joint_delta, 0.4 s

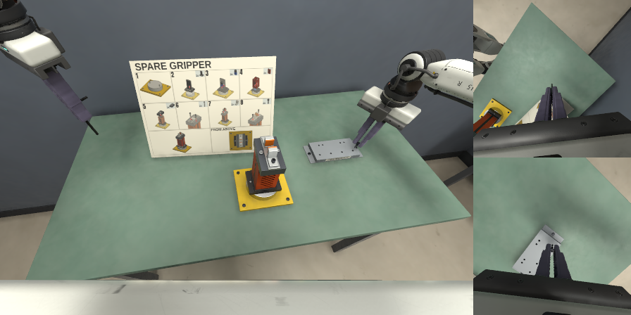R joints 82 47 -96 61 -89 77 -114, 561 -404 865, 0 0 -100, -78 -62 0, 8. L joints 116 58 -109 92 -76 93 -1, 480 349 1056, 0 0 -100, 55 83 0, 4. Torso joints 398. Base. Head 0 54. Camera 143 0 1357, 58 0 -81, 0 -100 0

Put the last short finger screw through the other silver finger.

R509503500525497510503492 L500501500501500500500496 B500500500 E500499
